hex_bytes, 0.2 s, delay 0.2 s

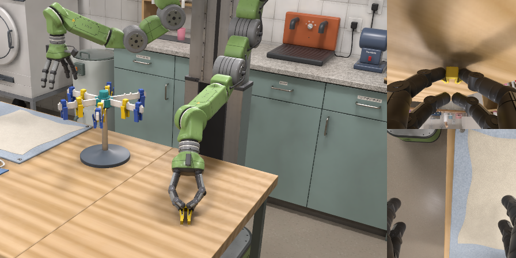R -496 577 1840, 0 100 0, -40 0 -91, 126, tips 18 -74 147, 18 74 147, -18 74 147, -18 -74 147. L 13 706 1160, -1 75 -67, 100 0 -2, 14, tips 18 15 146, 18 -15 146, -18 -8 145, -18 8 145. Base. Camera 741, 2 38 92, 100 -5 0

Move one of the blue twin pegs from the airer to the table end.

8007FA7FE80080080000080080080080080080080080080080080080080A7445E28938758C3B5980086980380079E80080077580880088B808800800800
